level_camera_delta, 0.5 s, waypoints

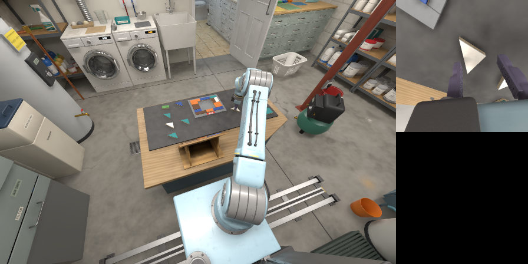R 265 699 741, 0 100 0, 40 0 92, 51. Base. Camera 744, 0 80 60, 100 0 0

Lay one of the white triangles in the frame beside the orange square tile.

R501515500500501500496 B500500500
